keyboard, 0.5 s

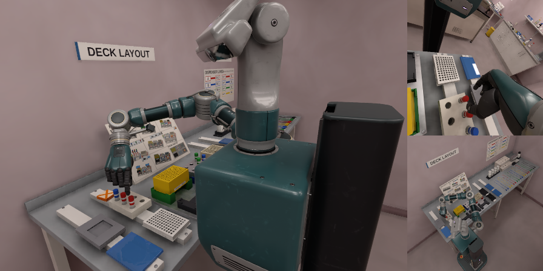R -258 361 608, 0 100 0, 20 0 -98, 23, tips 15 21 124, 15 73 126, 6 43 74, -10 40 66, -21 39 60. Base. Camera 489, -1 30 95, 100 4 0

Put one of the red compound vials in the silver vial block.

> d1 f25 w1 x1
